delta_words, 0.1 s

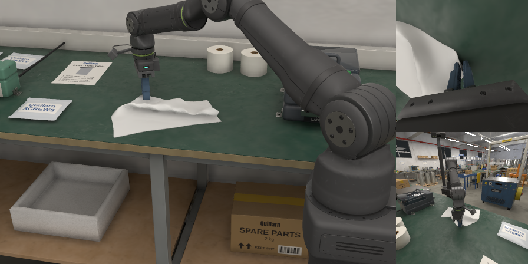R -167 655 1467, 1 100 -5, -23 5 97, 8. Camera 1468, -1 47 88, 100 1 0

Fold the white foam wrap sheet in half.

R right 1 down 3 near 3 tipaway 0 close 2
